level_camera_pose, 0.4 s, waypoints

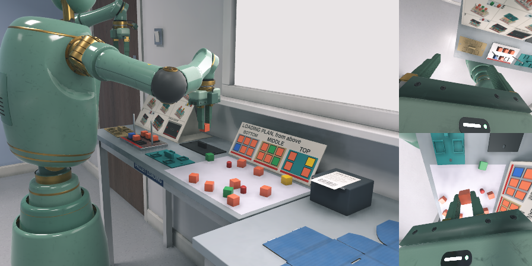R 19 287 1227, 0 100 0, 67 0 74, 24. L -369 82 1794, 0 100 0, 56 0 -83, 110. Base. Camera 441, 0 25 97, 100 0 0
R505572557500600500567500574024 L408521699500600500556500417110 B500500500

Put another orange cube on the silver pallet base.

R476572584499600499575501566016
